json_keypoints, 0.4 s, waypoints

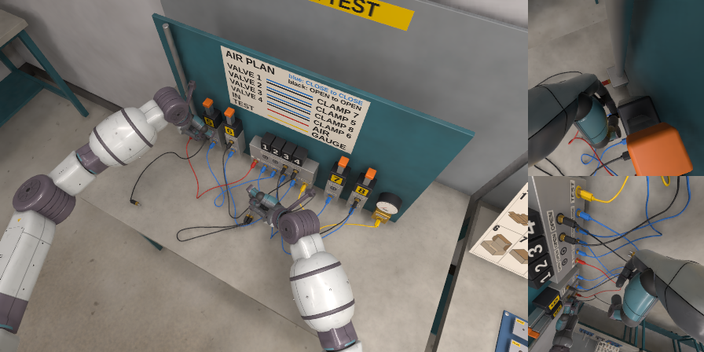R 829 3 978, 21 98 -4, 0 -4 -100, 8, tips 24 38 133, 26 78 135, 9 54 93. L 975 254 931, 26 -62 -74, 3 -77 64, 0, tips 21 -45 133, 27 -70 137, 9 -56 79. Base. Camera 467 -288 1949, 40 25 -88, 48 -87 -3
{"right": {"points": [804.1, -113.8, 982.6, 829.5, 3.9, 992.2, 829.5, 2.9, 964.3], "thumb": [24.1, 37.8, 133.2], "index": [26.4, 78.4, 135.3], "middle": [8.9, 54.0, 92.6]}, "left": {"points": [944.3, 328.0, 1020.4, 975.4, 246.4, 937.6, 974.9, 261.7, 924.7], "thumb": [21.4, -45.2, 133.2], "index": [27.3, -70.1, 136.7], "middle": [8.9, -56.3, 78.9]}, "base": [0.0, 0.0, 0.000]}

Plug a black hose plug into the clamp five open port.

{"right": {"points": [804.5, -114.0, 982.1, 829.9, 3.7, 991.7, 829.9, 2.7, 963.9], "thumb": [24.1, 38.0, 133.2], "index": [26.4, 78.3, 135.3], "middle": [8.9, 54.0, 92.7]}, "left": {"points": [943.3, 326.0, 1020.5, 973.8, 244.0, 937.8, 973.4, 259.5, 924.7], "thumb": [24.4, -56.1, 128.2], "index": [29.4, -59.0, 130.7], "middle": [8.9, -56.3, 78.8]}, "base": [0.1, 0.0, 0.000]}
